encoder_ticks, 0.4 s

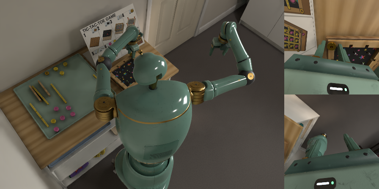R joints 82 88 -39 103 -153 158 -43, 405 -510 203, 0 0 -100, -17 -99 0, 75. L joints 97 -2 -74 52 116 -122 24, 619 -4 57, -1 1 -100, -94 -33 1, 39. Torso joints 194. Base. Camera -499 257 1386, 50 -17 -85, -23 -97 5
2976,3051,1605,3224,308,3846,1560,75,3154,2025,1207,2644,3366,657,2320,39,194,0,0,2048

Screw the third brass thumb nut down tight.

2976,3051,1605,3224,308,3846,1560,75,3155,2023,1207,2640,3366,657,2319,35,194,0,0,2048
